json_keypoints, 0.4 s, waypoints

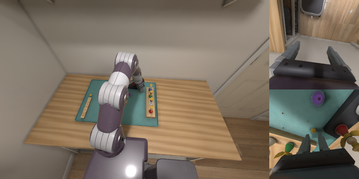R -60 -659 857, -16 -12 -98, 60 -80 0, 29. L 403 88 1075, 0 0 -100, 0 100 0, 94. Base. Head -86 52. Camera -55 -78 1596, 4 -61 -79, -100 -7 0
{"right": {"points": [-40.4, -644.5, 974.6, -74.7, -639.6, 857.1, -45.3, -678.3, 857.0]}, "left": {"points": [403.3, 87.6, 1194.8, 403.2, 144.7, 1074.9, 403.2, 30.7, 1074.7]}, "base": [0.0, 0.0, 0.000], "head": [-1.499, 0.909]}

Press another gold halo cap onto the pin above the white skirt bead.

{"right": {"points": [-39.9, -644.5, 970.0, -74.3, -639.8, 852.6, -44.8, -678.5, 852.5]}, "left": {"points": [403.6, 87.6, 1194.7, 403.3, 144.8, 1074.8, 403.3, 30.8, 1074.6]}, "base": [0.0, 0.1, 0.000], "head": [-1.497, 0.909]}
